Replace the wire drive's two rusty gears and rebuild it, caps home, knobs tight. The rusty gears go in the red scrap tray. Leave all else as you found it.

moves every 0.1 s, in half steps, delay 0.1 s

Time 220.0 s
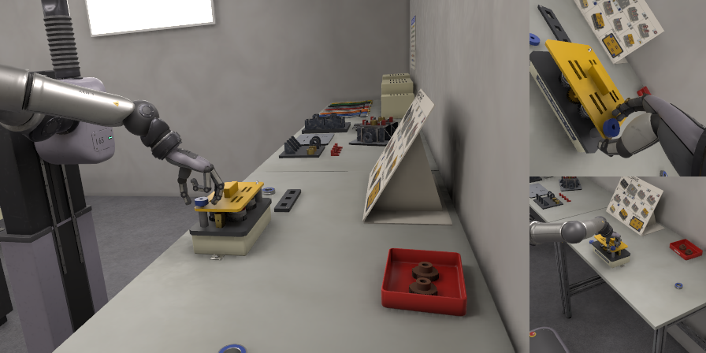C514 R461560467500600501600500495042t513512604i520567605m505567605r492534555e373494438

R540502515
R537502517
R532500514t501505500
R532500507t501509500
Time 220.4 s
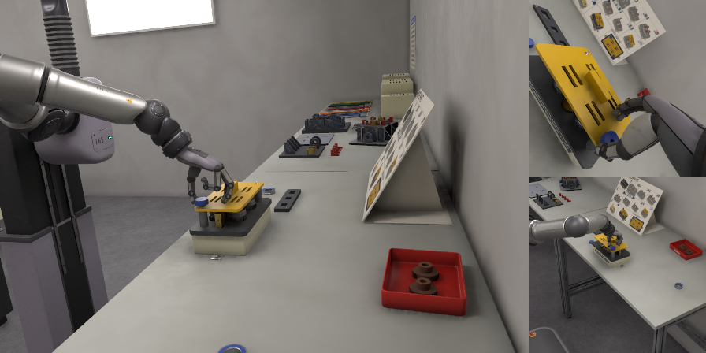C514 R467561469499600501600501495050t513504604i520567605m505567605r492534555e381490441

R532500495t500512500
R527500485t498513500
R518500473t496512499
R505500467t494508499
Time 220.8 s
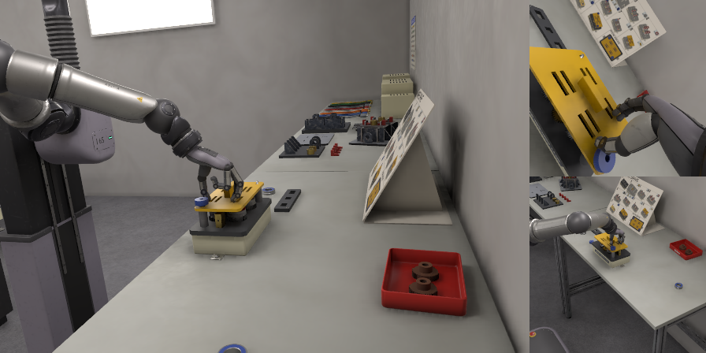C514 R472561468499600501600501495038t516517604i520567605m505567605r492534555e384489442

R493500471t494503499
R483500479t495499500e473516487
R475500490t497496501
R472500498t499494501
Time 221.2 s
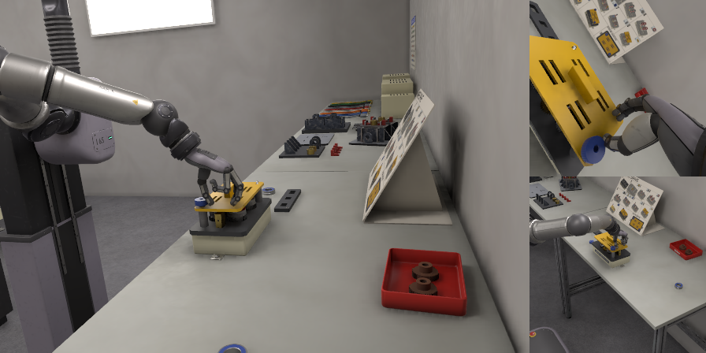C514 R470561463500600501600500495033t509521603i520567605m505567605r492534555e381491440

R472500510t501492501
R472500520t503489501
R480498530t505488501
R489498534t507489501
